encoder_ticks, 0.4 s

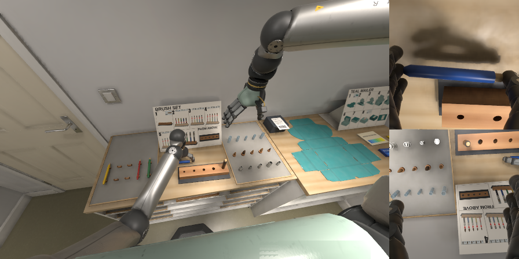R joints -38 140 45 112 -69 32 62, 494 -268 377, 0 0 -100, 0 100 0, 126, tips 0 -75 145, 23 74 147, 0 74 147, -23 74 147. L joints 18 -6 -30 85 14 -104 104, 518 13 42, 0 1 -100, -5 -100 -1, 124, tips 0 71 144, 23 -69 147, 0 -70 146, -23 -70 147. Torso joints 886. Base. Head -8 48. Camera 133 -14 750, 66 -9 -75, -14 -99 0
1611,3639,2559,3321,1259,2407,2756,126,0,-75,145,23,74,147,0,74,147,-23,74,147,2252,1975,1704,3013,2208,867,3230,124,0,71,144,23,-69,147,0,-70,146,-23,-70,147,886,0,0,2048,1957,2595

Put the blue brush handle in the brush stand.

1611,3639,2559,3321,1259,2407,2756,126,0,-75,145,23,74,147,0,74,147,-23,74,147,2235,2017,1760,3071,2242,831,3240,109,0,68,145,23,-68,147,0,-66,147,-23,-70,147,886,0,0,2048,1957,2595
